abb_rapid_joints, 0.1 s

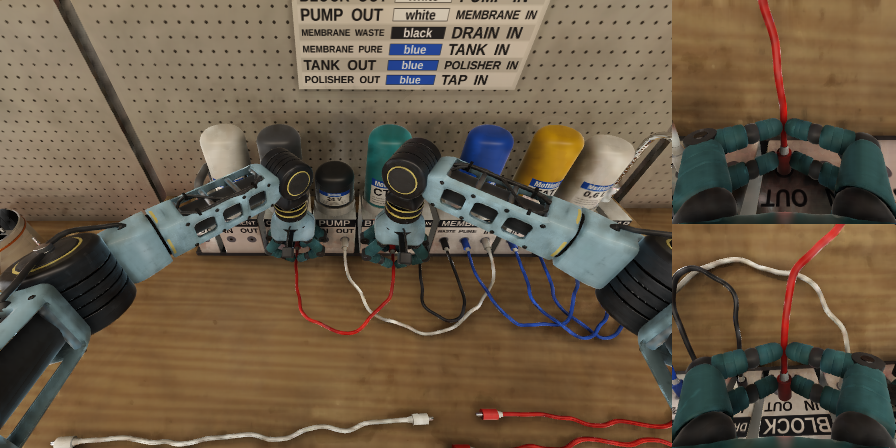R joints 74 30 -76 89 74 -94 -30, 510 -109 90, 3 0 -100, 6 100 0, 2, tips 19 -9 109, 19 9 109, -19 13 108, -19 -13 109. L joints 72 17 -77 67 69 -89 -43, 560 82 45, 4 1 -100, 1 100 1, 1, tips 19 8 109, 19 -9 109, -19 -12 108, -19 13 108. Torso joints 706. Base. Head 0 45. Camera 133 0 569, 71 0 -71, 0 -100 0
T_ROB_R: MoveAbsJ [73.5,29.5,-75.9,88.8,74.0,-94.5,-30.0], vmax, fine, tool0;
T_ROB_R: g_MoveTo 1.7;
T_ROB_R: Set_thumb [18.6,-8.6,108.8];
T_ROB_R: Set_index [18.6,9.3,109.2];
T_ROB_R: Set_middle [-18.6,13.2,108.4];
T_ROB_R: Set_ring [-18.6,-13.2,108.5];
T_ROB_L: MoveAbsJ [71.8,16.9,-77.2,66.9,69.4,-88.6,-42.7], vmax, fine, tool0;
T_ROB_L: g_MoveTo 1.0;
T_ROB_L: Set_thumb [18.6,8.1,109.2];
T_ROB_L: Set_index [18.6,-9.1,109.1];
T_ROB_L: Set_middle [-18.6,-12.1,107.8];
T_ROB_L: Set_ring [-18.6,12.7,108.2];
Set_torso [706.1];
Set_base [0.0,0.0,0.0];
Set_head [0.0,45.0];

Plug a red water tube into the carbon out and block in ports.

T_ROB_R: MoveAbsJ [73.6,29.5,-75.9,88.8,74.0,-94.5,-30.1], vmax, fine, tool0;
T_ROB_R: g_MoveTo 0.1;
T_ROB_R: Set_thumb [18.6,-6.1,107.2];
T_ROB_R: Set_index [18.6,4.8,106.3];
T_ROB_R: Set_middle [-18.6,10.1,106.6];
T_ROB_R: Set_ring [-18.6,-9.6,106.7];
T_ROB_L: MoveAbsJ [71.6,17.1,-77.1,67.5,69.5,-88.8,-42.4], vmax, fine, tool0;
T_ROB_L: g_MoveTo 0.4;
T_ROB_L: Set_thumb [18.6,4.0,105.9];
T_ROB_L: Set_index [18.6,-2.1,104.1];
T_ROB_L: Set_middle [-18.6,-7.1,104.8];
T_ROB_L: Set_ring [-18.6,6.7,105.2];
Set_head [0.0,44.8];
